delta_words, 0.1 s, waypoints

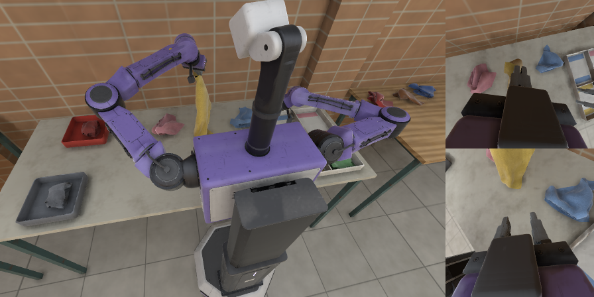R 190 652 780, -70 69 20, 41 15 90, 44. L -92 493 888, 15 77 62, 97 0 -23, 2. Base. Camera 1667, 2 76 65, 100 -3 0

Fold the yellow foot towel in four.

R down 1 away 1 tipaway 0 close 1 L down 1 away 1 tipaway 0 open 3 B500500500
